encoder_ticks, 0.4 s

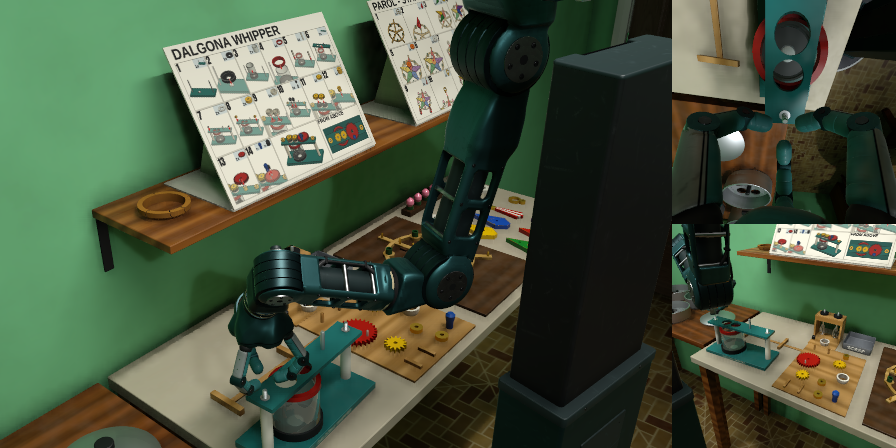R joints -74 6 103 -41 -102 -107, 239 307 956, 0 0 -100, -98 18 0, 29, tips 0 -23 136, 20 11 137, -20 11 136. Torso joints 832. Base. Camera -525 797 1698, 68 -57 -45, -64 -77 0
1204,2122,3224,1586,891,831,29,0,-23,136,20,11,137,-20,11,136,832,0,0,2048

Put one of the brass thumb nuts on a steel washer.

1214,2120,3278,1579,856,788,29,0,-23,136,20,11,137,-20,12,136,832,0,0,2048
